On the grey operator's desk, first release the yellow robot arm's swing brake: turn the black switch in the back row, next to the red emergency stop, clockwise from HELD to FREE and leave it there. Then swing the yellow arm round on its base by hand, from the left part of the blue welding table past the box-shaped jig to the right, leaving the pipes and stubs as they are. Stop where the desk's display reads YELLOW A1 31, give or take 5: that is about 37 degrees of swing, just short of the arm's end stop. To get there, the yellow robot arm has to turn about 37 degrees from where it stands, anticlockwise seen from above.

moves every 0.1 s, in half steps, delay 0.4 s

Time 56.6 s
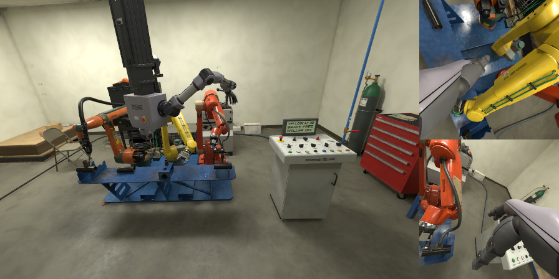C523 R542590659500600500553500585096t515488623i526605624m505606625r484606622l460602603e495520569 L377637737577543548557420482028t556396574i530357597m505350606r480355598l456378585e337655655

L500500500
hold
hold
hold
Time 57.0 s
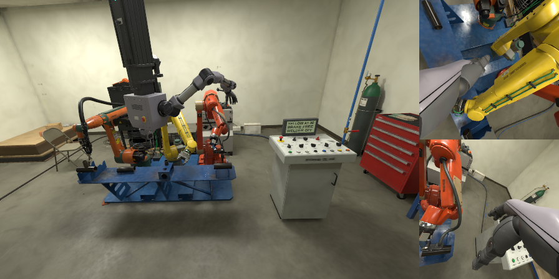C523 R542590659500600500553500585096t515488623i526605624m505606625r484606622l460602603e495520569 L377637737577543547557420481028t556396574i530357597m505350606r480355598l456378585e337655655

hold
hold
hold
hold
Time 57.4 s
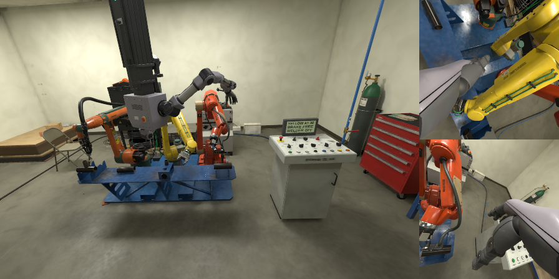C523 R542590659500600500553500585096t515488623i526605624m505606625r484606622l460602603e495520569 L377637736577543547557420481028t556396574i530357597m505350606r480355598l456378585e337655655

hold
hold
hold
hold
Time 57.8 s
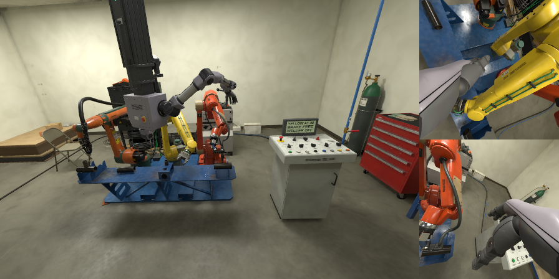C523 R542590659500600500553500585096t515488623i526605624m505606625r484606622l460602603e495520569 L377637736577543547557420481028t556396574i530357597m505350606r480355598l456378585e337655655

done
